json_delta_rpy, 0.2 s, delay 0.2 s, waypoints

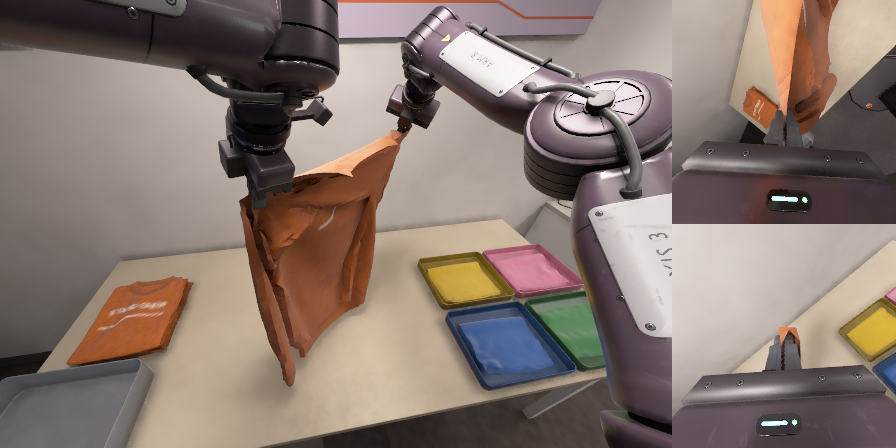R 799 -308 651, 66 -11 -74, -48 -82 -30, 3. L 488 53 652, 33 25 -91, -82 -40 -41, 3. Base. Head -8 38. Camera 142 -30 861, 78 -10 -62, -14 -99 -1

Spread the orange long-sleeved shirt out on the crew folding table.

{"right": {"position": {"x": 2.5, "y": -8.3, "z": 0.9}, "rotation": {"roll": -5.4, "pitch": 0.6, "yaw": 5.5}, "grip": 0.04}, "left": {"position": {"x": -3.6, "y": 5.6, "z": -0.3}, "rotation": {"roll": 2.5, "pitch": 1.8, "yaw": -3.5}, "grip": 0.01}, "base": {"forward": 0.0, "left": 0.3, "turn_left": 0.0}, "head": {"pan": 0.0, "tilt": -0.4}}
